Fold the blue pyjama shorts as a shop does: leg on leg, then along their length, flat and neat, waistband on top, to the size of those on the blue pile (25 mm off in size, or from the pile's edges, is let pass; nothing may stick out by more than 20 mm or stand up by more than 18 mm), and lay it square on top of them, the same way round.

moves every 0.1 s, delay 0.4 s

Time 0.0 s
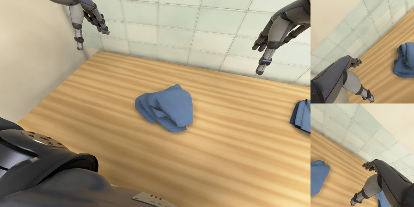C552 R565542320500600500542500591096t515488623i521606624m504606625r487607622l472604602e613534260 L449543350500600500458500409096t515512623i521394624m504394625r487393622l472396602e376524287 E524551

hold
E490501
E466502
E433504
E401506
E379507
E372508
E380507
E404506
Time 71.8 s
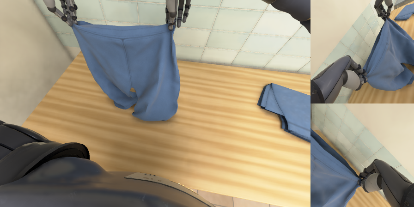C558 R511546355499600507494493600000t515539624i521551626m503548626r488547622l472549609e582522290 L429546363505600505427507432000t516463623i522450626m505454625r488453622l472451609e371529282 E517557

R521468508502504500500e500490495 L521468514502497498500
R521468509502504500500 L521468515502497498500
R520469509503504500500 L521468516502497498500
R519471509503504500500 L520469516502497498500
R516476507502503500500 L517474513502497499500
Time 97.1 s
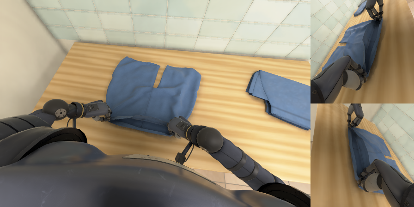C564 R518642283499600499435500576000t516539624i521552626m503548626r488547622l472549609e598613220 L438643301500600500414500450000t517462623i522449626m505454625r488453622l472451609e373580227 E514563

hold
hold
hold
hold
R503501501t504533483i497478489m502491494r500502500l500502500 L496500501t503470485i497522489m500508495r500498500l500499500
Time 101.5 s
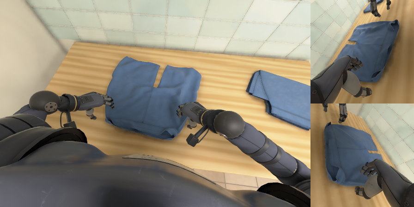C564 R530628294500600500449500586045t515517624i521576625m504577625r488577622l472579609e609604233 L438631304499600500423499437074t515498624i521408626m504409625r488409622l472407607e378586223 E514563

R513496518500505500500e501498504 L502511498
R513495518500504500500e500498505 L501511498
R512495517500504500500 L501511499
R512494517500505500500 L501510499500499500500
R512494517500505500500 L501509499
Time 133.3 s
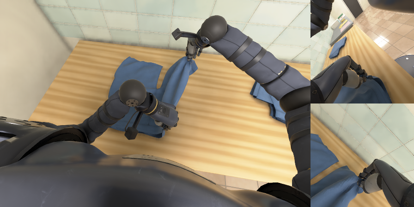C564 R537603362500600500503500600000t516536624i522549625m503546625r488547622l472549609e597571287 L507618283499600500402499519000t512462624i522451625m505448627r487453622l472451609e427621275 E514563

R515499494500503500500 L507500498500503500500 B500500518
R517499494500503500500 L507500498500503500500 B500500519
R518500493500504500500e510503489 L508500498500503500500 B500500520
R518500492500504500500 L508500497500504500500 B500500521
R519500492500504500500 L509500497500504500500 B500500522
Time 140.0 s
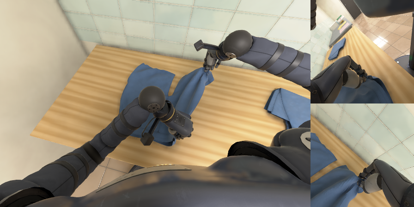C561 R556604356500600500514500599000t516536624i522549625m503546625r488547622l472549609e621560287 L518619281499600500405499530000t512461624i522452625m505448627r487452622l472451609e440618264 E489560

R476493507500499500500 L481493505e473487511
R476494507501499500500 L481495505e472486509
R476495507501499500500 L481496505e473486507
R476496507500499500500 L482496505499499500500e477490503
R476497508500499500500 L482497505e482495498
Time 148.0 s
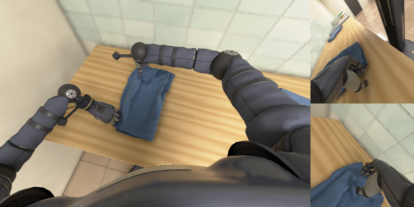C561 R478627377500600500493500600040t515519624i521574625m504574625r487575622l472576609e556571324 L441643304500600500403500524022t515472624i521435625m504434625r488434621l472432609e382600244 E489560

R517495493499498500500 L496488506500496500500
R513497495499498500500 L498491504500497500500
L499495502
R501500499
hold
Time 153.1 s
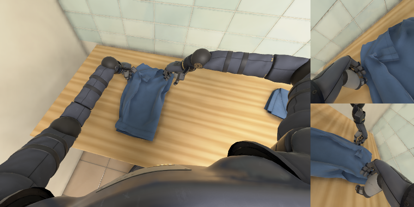C561 R519629358500600500423500563036t515521624i521572625m504573625r487573622l473575609e606562305 L457646378500600500478500402007t515464624i521442626m504442625r488441621l472439609e421602280 E489560

R492503499 L500503500
R488506499499499500500
R486508499 L500503499
R486510498
R488511498
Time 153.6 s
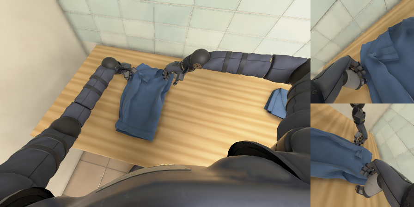C561 R518630358500600500423500563036t515521624i521572625m504573625r487573622l473575609e605562306 L457646378500600500478500402007t515464624i521442625m504442625r488441621l472439609e420602280 E489560

R490512499 L500504500t500501500i500498500
R493513500
R494515500
R495515500
R497513499 Li500498501
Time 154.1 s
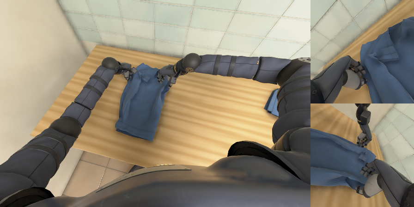C561 R511635357500600499422501563036t515521624i521572625m504573625r487573622l473575609e600565309 L457646378500600500478500402007t515464624i521442625m504442625r488441621l472439609e421602280 E489560

R499510500
R500505501
R500502500 Li500498501
hold
L499504499i500497502
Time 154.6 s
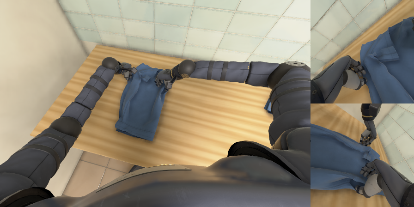C561 R508642356500600499422501563036t515521624i521572625m504573625r487573622l473575609e597570310 L457646378500600500478500402008t515465624i521442625m504442625r488441621l472439609e421602281 E489560

Rt500504500i500496500m500496500r500496500l500496500
Rt500505500r500495500l500495500
Rt500505500i500495500m500496500r500495500l500495500 Li500496501
Rt500504500i500495500m500496500r500495500l500495500
Rt500504500i500495500m500496500r500495500l500495500
Rt500504500i500495500m500496500r500495500l500495500 Lt500499500
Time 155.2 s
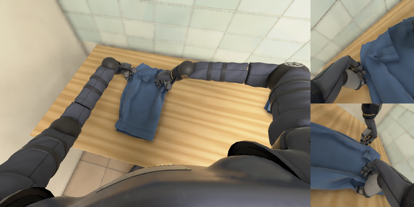C561 R508643356500600500422500563036t515522624i521572625m504573625r487573622l473574609e597570310 L457646378500600501478501402008t515465624i521443625m504442625r488441621l472439609e421602280 E489560

Rt500504500i500495500m500496500r500495500l500495500
Rt500504500i500495500m500496500r500495500l500495500 Li500495501
Rt500504500i500495500m500496500r500495500l500495500
Rt500504500i500495500m500495500r500495500l500495500
Rt500504500i500495500m500495500r500495500l500495500
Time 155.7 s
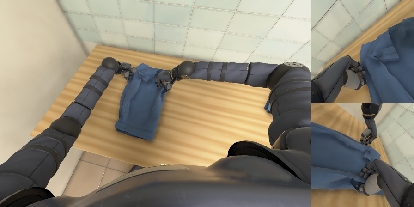C561 R508643356500600500422500563021t515529624i521564625m504565625r487564622l473566609e597570310 L457646378500600501478501403008t515465624i521443626m504442625r488441621l472439609e421602280 E489560

Rt500504500i500495500m500495500r500495500l500495500 Lt501500500
Rt500505500i500494500m500495500r500494500l500495500
Rt500505500i500494500m500495500r500494500l500495500 Lt501501500i501495501
Rt500505500i500493499m500495500r500494500l500495500 L499505500
Rt500506500i500493498m500495500l500496500 Lt500501500
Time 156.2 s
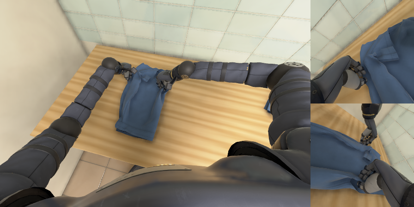C561 R508643356500600500422500563008t515535624i521557626m504559625r487556622l472558609e597570310 L457646378500600501478501403007t515464624i521442625m504442625r488441621l472439609e421602280 E489560

Rt500508499m500494500
Rt500505499i500496499m500496500
Rt502520492i498488495m500495497
R503500500t503534484i497480491m501491494
R505499500t505542477i497476488m501489493
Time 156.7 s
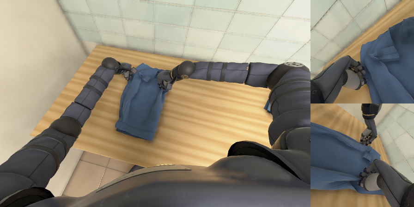C561 R508643356500600500422500563000t515537625i521552626m504553626r487548622l472551609e597570310 L457646378500600501478501403008t515465624i521442625m504442625r488441621l472439609e421602280 E489560

R506498500
R506498500
R506499500
R505499500
Li500495502
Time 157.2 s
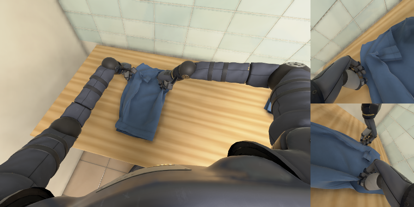C561 R509643356500600500422500563000t515539625i522551626m504550625r487547622l472549609e598570310 L457646378500600501478501402008t515465624i521442625m504442625r488441621l472439609e421602280 E489560

Lt499501500
hold
L499506500
hold
hold
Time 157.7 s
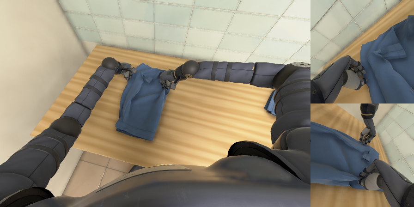C561 R512642356500600500422500563000t515540625i522551626m502549625r487547622l472549609e600569309 L457646378500600501478501402008t515465624i521442625m504442625r488441621l472439609e421602281 E489560

R500501501 L499505499
Li500494501
R500501501 Li500494501
Lt500500501
Li500494502
L499505500
R502501500
R504501499
R506501499 L499505500t501501500
R506501499 Li501494502
R504501499
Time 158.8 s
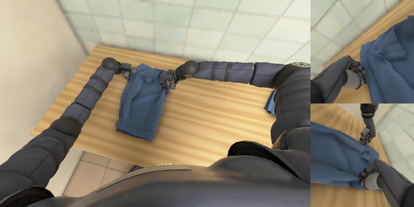C561 R512642356500600500422500563000t515540625i522551626m502549625r487547622l472549609e600569309 L457646378500600501478501403008t515464625i521442625m504442625r488441621l472439609e421602281 E489560

R502501500 Li501494501
Lt500501500
hold
L500504500t500502499i500493501m500499500r500499500l500499500
L500500500t500512499i500483501m500490500r500490500l500492500
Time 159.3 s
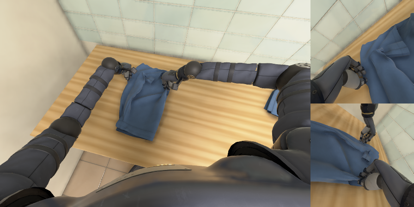C561 R514642355500600500422500563000t515540625i522551626m502549625r487547622l472549609e602569307 L457646378500600501478501403008t515465625i521442626m504442625r488441621l472439609e421602281 E489560

L500493500t500515499i500480500m500489500
L501485500t500515500i500482500r500491500l501491500
L502478500t500504501i500496500
L504478499500503500500t500499501i500506500l500497500
L506482499500507500500i500509500
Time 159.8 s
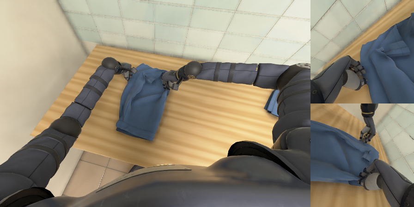C561 R515642355500600500422500563000t515540625i522551626m502549625r487547622l472549609e602569307 L457646378500600500478500402013t515466624i521438625m504439625r488439621l472437609e421602280 E489560

L510486499500510500500t500498500
L514488499500512500500
L519489499499513500500t500499500i500501500
L523490498499512500500
L527491497500512500500
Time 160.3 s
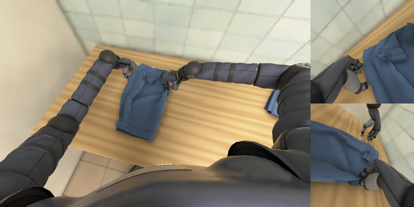C561 R515642355500600500422500563000t515540625i522551626m502549625r487547622l472549609e602568307 L459636377500600500473500404033t515477625i521428626m504431625r488430621l472428609e419600282 E489560

L530493497500512500500
L528496498500510500500
L522498498500508500500
L513500499
L505500499
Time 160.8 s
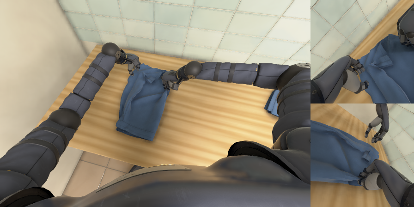C561 R515642355500600500422501563000t515540625i522551626m502549625r487547622l472549609e602568307 L468631376500600500454499411031t515476624i521430625m504431625r488430621l472428609e422596286 E489560

hold
hold
hold
R499500500 L499500500 B500500499
R498500500 L498500500 B500500497
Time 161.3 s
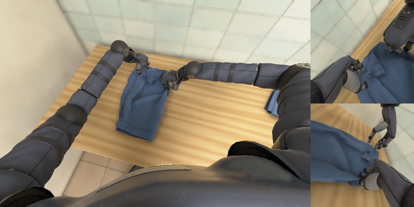C561 R515642355500600500422501563000t515540625i522551626m502549625r487547622l472549609e602568307 L480629375499600500441499419030t515476624i521430625m504431625r488430621l472428609e427595288 E489560

R498500500 L497500500 B500500495
R497500500500499500500 L496500499 B500500492
R495500500 L494500499500499500500 B500500489
R493500501500498500500 L492500499500498500500 B500500487
R491499501 L490500498500498500500 B500500486
R489499501500498500500 L486500498500498500500 B500500484
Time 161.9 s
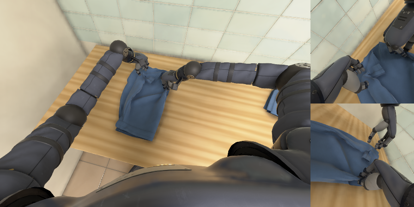C561 R514642355500600500422501563000t515540625i522551626m502549625r487547622l472549609e601569307 L479629375500600500441499419030t515476624i521430625m504431625r488430621l472428609e427595288 E489560

R487500501500497500500 L484500497500497500500 B500500482
R485500501500496500500 L483500497500497500500 B500500480
R483499501500497501500 L481500496500497500500 B500500479
R482499500500497501500 L480500495500496500500 B500500478
R481500500501496500500 L478500495500496500500 B500500478
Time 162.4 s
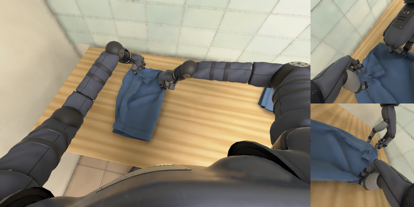C561 R510642355500600499420501560000t515540625i522551626m502549625r487547622l472549609e598569309 L474629375500600500444500417030t515476624i521430625m504431625r488430621l472428609e423596287 E489560

R479500500501495500500 L477499495499496500500 B500500478
R478500499500495500500 L477500494499495500500 B500500477
R479500499500496500500 L477500493500495500500 B500500477
R480500499500496500500 L477500493500496500500 B500500478
R479499498500496500500 L476500493500496500500 B500500479
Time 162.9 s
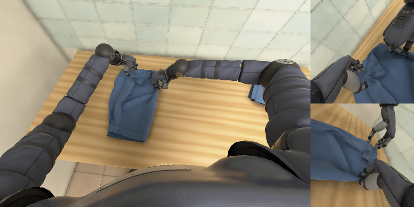C561 R500642356500600500416500554000t515540625i522551626m502549625r487547622l472549609e591571314 L463629372500600500450500414030t515476624i521430625m504431625r488430621l472428609e416598282 E489560

R479499498500496500500 L477500492500496500500 B500500479
R480500498500496500500 L478500492500496500500 B500500480
R481500498500496500500 L479500492500496500500 B500500482
R482500497500496500500 L480500492500496500500 B500500483
R483500497500496500500 L481500492500496500500 B500500485
